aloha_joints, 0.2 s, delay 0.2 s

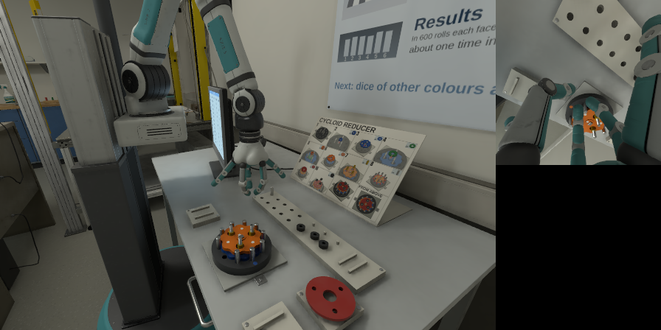R joints 43 25 133 -1 21 54, 331 -253 121, 0 -1 -100, -10 -100 1, 26, tips 0 -21 146, 112 -36 129, 12 17 147, -13 17 147, -109 -36 132. Torso joints 671. Base. Camera 162 -835 436, 25 90 -37, 96 -28 -3
[0.746, 0.442, 2.329, -0.022, 0.368, 0.944, 0.17, 0.000, -0.021, 0.146, 0.112, -0.036, 0.129, 0.012, 0.017, 0.147, -0.013, 0.017, 0.147, -0.109, -0.036, 0.132, 0.671, 0.000, 0.000, 0.000]

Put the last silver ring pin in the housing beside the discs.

[0.462, 0.513, 2.257, -0.004, 0.368, 1.760, 0.17, 0.000, -0.022, 0.146, 0.113, -0.036, 0.129, 0.012, 0.017, 0.146, -0.013, 0.018, 0.146, -0.113, -0.037, 0.128, 0.671, 0.000, 0.000, 0.000]
